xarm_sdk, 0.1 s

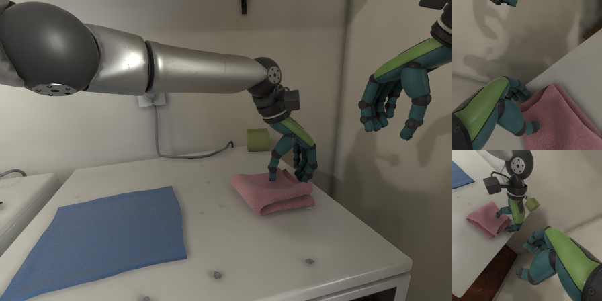R 723 -84 157, 0 1 -100, 56 83 1, 42, tips 15 18 124, 21 76 125, 4 75 125, -13 76 122, -27 78 109. L 733 85 28, -15 18 -97, -73 65 23, 60, tips 15 -9 124, 21 -84 125, 4 -84 125, -12 -85 122, -27 -87 109. Camera 254 -90 269, 77 55 -33, 56 -82 -6
right.set_servo_cartesian([722.9, -84.5, 156.9, 179.5, -0.4, 145.9])
right.set_gripper_position(375)
right.move_thumb(14.9, 18.2, 124.2)
right.move_index(21.0, 75.8, 125.2)
right.move_middle(4.1, 75.4, 125.4)
right.move_ring(-12.7, 75.8, 121.7)
right.move_little(-27.4, 78.1, 109.2)
left.set_servo_cartesian([732.8, 84.8, 28.2, 166.7, 1.7, -132.1])
left.set_gripper_position(534)
left.move_thumb(14.9, -9.0, 124.3)
left.move_index(21.3, -84.2, 125.4)
left.move_middle(3.7, -84.4, 125.4)
left.move_ring(-12.3, -84.9, 121.9)
left.move_little(-27.4, -86.8, 109.2)

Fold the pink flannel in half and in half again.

right.set_servo_cartesian([722.9, -84.6, 156.7, 179.5, -0.4, 145.9])
right.move_thumb(14.8, 18.3, 124.2)
right.move_index(20.8, 76.1, 124.7)
right.move_middle(4.4, 74.7, 125.1)
right.move_ring(-12.7, 75.7, 121.7)
right.move_little(-28.1, 77.2, 109.0)
left.set_servo_cartesian([728.5, 89.5, 26.2, 166.4, 1.6, -132.6])
left.move_thumb(14.8, -9.3, 124.3)
left.move_index(21.2, -84.0, 125.3)
left.move_middle(3.6, -84.6, 125.4)
left.move_ring(-12.3, -85.1, 121.9)
left.move_little(-27.3, -86.9, 109.1)
